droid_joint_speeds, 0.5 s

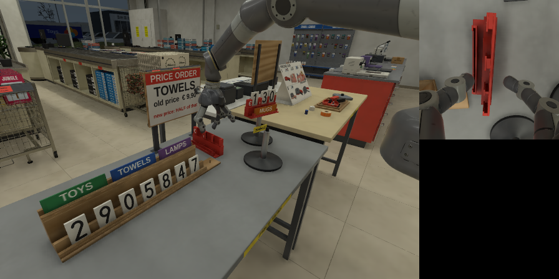R joints -24 74 -27 51 15 65 53, 797 162 932, 8 3 -100, 31 -95 0, 45, tips 0 -35 176, 30 125 157, 0 33 178, -30 125 157. Torso joints 917. Base. Camera -7 539 1289, 82 -39 -43, -42 -91 2

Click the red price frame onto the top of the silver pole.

[0.05, 0.23, 0.03, -0.20, 0.03, -0.06, 0.06, 0.84, 0.000, 0.022, -0.004, 0.000, -0.009, 0.007, 0.000, -0.034, -0.008, 0.000, -0.008, 0.007, 0.000, 0.000, 0.000, 0.000]
